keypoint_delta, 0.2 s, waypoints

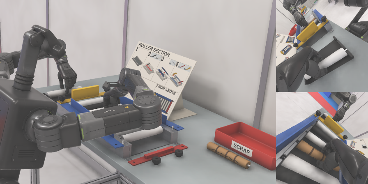R -75 731 1757, 0 100 0, -61 0 79, 15, tips 15 25 124, 15 66 125, 7 43 72, -10 40 64, -21 39 58. L -320 753 2075, 0 100 0, -60 0 80, 14, tips 15 -26 124, 16 -67 125, 7 -43 72, -10 -40 63, -21 -39 57. Base. Camera 1598, 2 33 94, 100 -6 0

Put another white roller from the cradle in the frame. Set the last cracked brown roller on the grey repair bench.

R500486500492499511508499490t501515497i502488497m500500497r500500497l501500498 L499486499510500492494500513t501486496i502512497m500500497r500500497l501499498 B500500500
